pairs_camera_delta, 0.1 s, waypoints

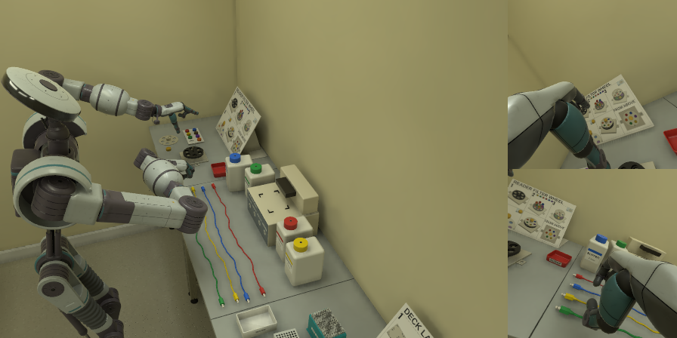R -344 53 2194, 16 65 74, 95 -31 7, 17, tips 24 32 134, 26 84 135, 8 54 93. L -355 -255 2406, 46 51 73, -69 72 -7, 83, tips 21 14 152, 22 -125 154, 8 -55 93. Base. Camera 1394, 0 -83 -56

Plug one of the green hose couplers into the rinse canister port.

R: position x=-4 y=+34 z=+36 rotation rx=-0.5 ry=+0.0 rz=-0.1 grip=-1 thumb thumb_x=+0 thumb_y=+0 thumb_z=+0 index index_x=+0 index_y=+0 index_z=+0 middle middle_x=+0 middle_y=+0 middle_z=+0 | L: position x=+0 y=+0 z=+0 rotation rx=-0.3 ry=+0.3 rz=-0.1 grip=+1 thumb thumb_x=+0 thumb_y=+0 thumb_z=+0 index index_x=+0 index_y=-4 index_z=-2 middle middle_x=+0 middle_y=+0 middle_z=+0 | base forward=+0 left=+0 turn_left=+0.0
